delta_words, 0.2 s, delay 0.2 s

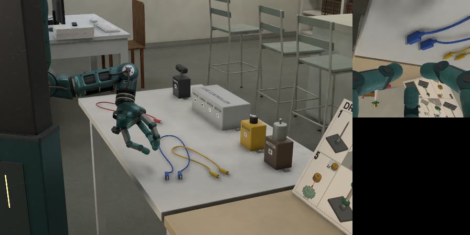R -76 593 1410, 58 69 -44, 80 -37 47, 26, tips 0 -21 153, 19 11 153, -18 11 153. Base. Camera 1538, 0 34 94, 100 0 0

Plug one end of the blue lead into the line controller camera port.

R right 2 away 3 tipaway 0 close 1t500500500i500500500m500500500 B576493390
